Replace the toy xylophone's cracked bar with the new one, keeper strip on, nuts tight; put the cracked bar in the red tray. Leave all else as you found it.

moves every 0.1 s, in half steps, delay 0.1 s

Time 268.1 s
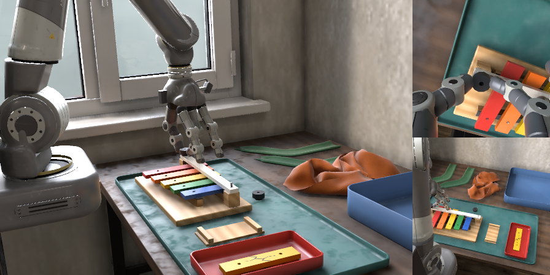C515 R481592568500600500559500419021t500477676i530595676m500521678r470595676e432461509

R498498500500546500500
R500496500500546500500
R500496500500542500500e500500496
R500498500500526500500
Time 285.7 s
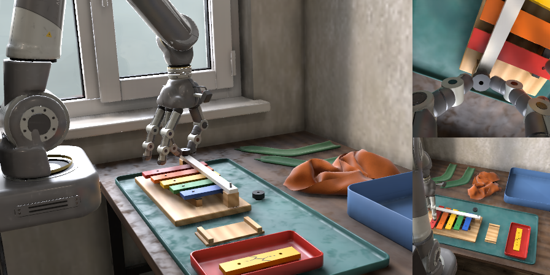C515 R481592568500600500424500435021t500477676i530594676m500521678r470595676e429461513

hold
hold
Rt500519492m500472488
hold
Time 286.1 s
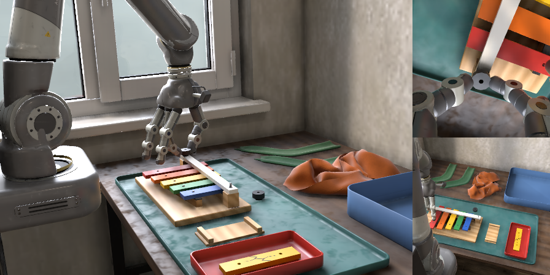C515 R481592568500600500423500437021t500477676i530594676m500521678r470595676e428461514

R500498498t500510497m500486495
Rt500500501m500499500
Rt500498500m500501500
Rt500498500m500502500
Rt500497499m500503499
Rt500493499i500509496m500508499r500508496
Rt500491499i500519490m500508500r500517491
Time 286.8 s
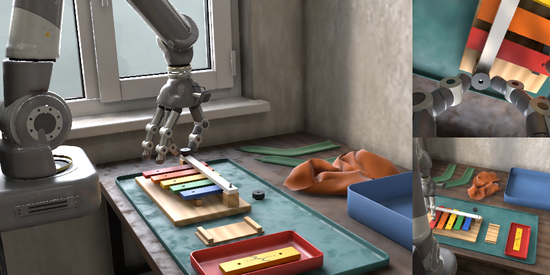C515 R481592568500600500422500437028t500473676i530595676m500524678r470595676e427461513

Rt500494500i500520489r500517490
Ri500517489r500516489
Ri500512491r500514489
R500496500500496500500i500507494
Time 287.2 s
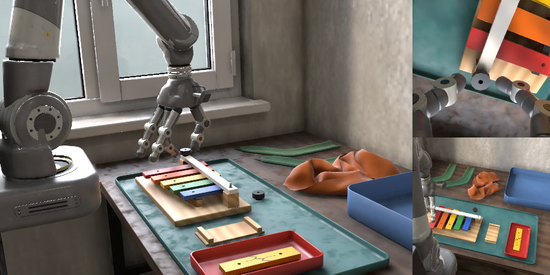C515 R481592568500600500422500437042t500466676i530617663m500531678r470615664e427461513

R502490500500490500500i500505495
R502484500500484500500i500504496r500504498
R500478500500476500500
R498480500500478500500i500503497r500502499
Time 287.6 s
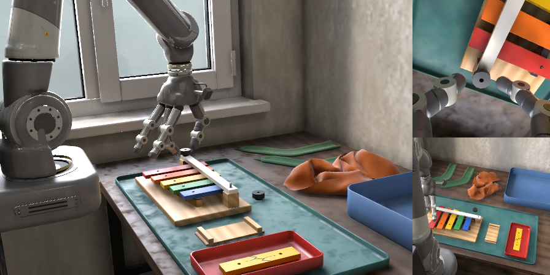C515 R481589568500600500429500430042t500466676i530620661m500531678r470624657e426460512

R498490500500488500500i500503497
hold
Ri500503497
Ri500503497
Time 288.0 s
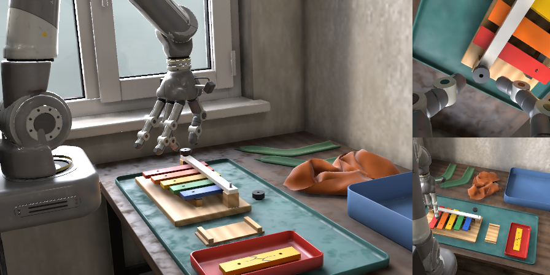C515 R481587568500600500435500424042t500466676i530618663m500531678r470625657e425460512

Ri500506494
hold
R502502500
hold
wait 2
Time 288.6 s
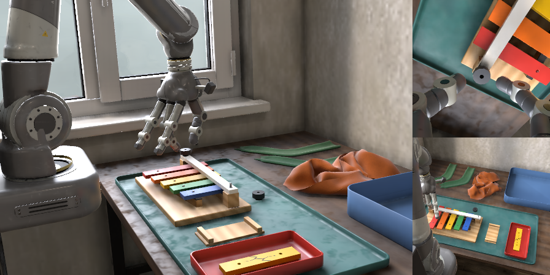C515 R481588568500600500435500424042t500466676i530619662m500531678r470625657e425460512

R502496498500484500500
R506490494500466500500
R511484491500446500500
R515480489500432500500
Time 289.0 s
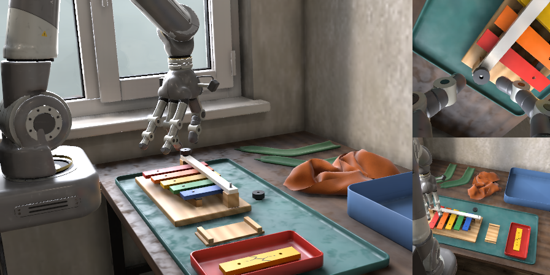C515 R482586567500600500450500414042t500466676i530619662m500531678r470625657e425460511

R519480485500426500500
R521484481500424500500
R524492476500424500500
R526498474500426500500t500501500m500499500
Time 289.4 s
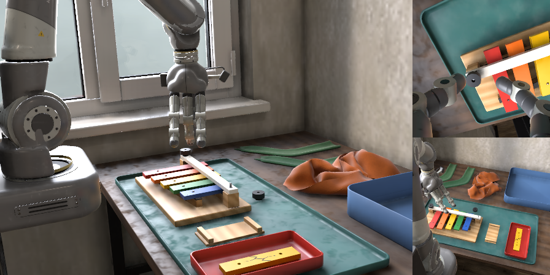C515 R486582563500600500504500400042t500466676i530619662m500531678r470625657e424460510

R526502472500426500500i500505496m500500501
R526502470500424500500m500500501
R528502470500424500500i500505496m500501500
R528500470498424500500i500504496m500500499
